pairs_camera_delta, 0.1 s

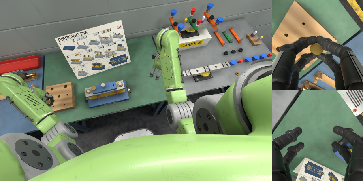R 130 -112 760, 0 38 92, -51 79 -33, 60, tips 18 -38 146, 18 38 147, -18 38 147, -18 -38 147. L -521 72 756, 0 38 92, -58 75 -31, 0, tips 19 3 146, 18 -8 146, -18 -7 146, -18 5 146. Base. Head -13 67. Camera 847, 0 -39 -92

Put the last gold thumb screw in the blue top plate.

R: position x=+0 y=+0 z=+0 rotation rx=+0.0 ry=-0.1 rz=+0.0 grip=+1 thumb thumb_x=+0 thumb_y=+0 thumb_z=+0 index index_x=+0 index_y=+0 index_z=+0 middle middle_x=+0 middle_y=+0 middle_z=+0 ring ring_x=+0 ring_y=-1 ring_z=+0 | L: position x=+38 y=-16 z=-14 rotation rx=+0.0 ry=-0.7 rz=-1.9 thumb thumb_x=-1 thumb_y=-11 thumb_z=-5 index index_x=+0 index_y=+17 index_z=-8 middle middle_x=+0 middle_y=+15 middle_z=-7 ring ring_x=+0 ring_y=-15 ring_z=-7 | head pan=+0.0 tilt=-0.1
